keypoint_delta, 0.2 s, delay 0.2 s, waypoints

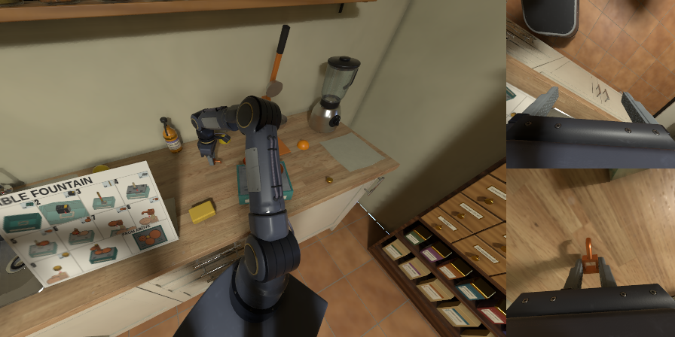R -195 597 589, -1 100 0, -6 0 -100, 25. L -573 425 -154, 0 100 0, -59 0 -81, 110. Base. Head -54 48. Camera 638, 0 74 67, 100 0 0

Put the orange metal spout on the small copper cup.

R514459492504499477496499528 L500500500500500501500500501 B500500501
